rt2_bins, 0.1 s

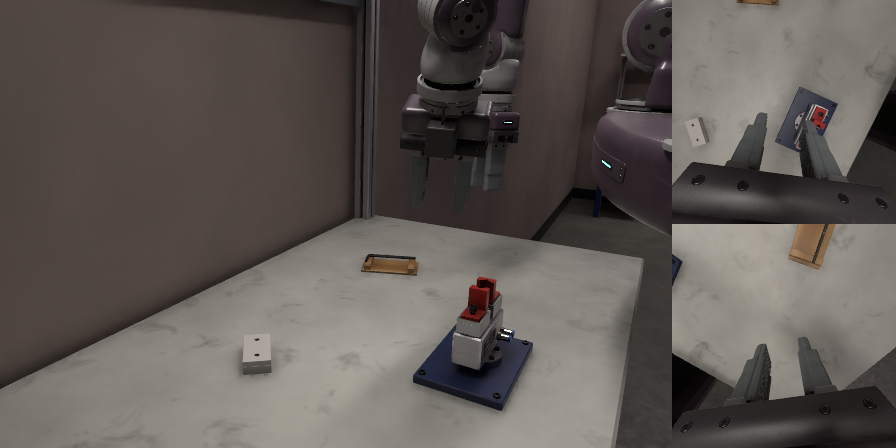R 296 -255 178, 2 3 -100, 59 -80 -1, 34. L 330 56 220, 7 -32 -94, -100 -4 -6, 40. Base. Camera 238 702 378, 32 -90 -29, -94 -33 0

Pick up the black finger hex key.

0 138 122 121 116 121 120 174 142 134 136 114 128 137 147 128 128 128
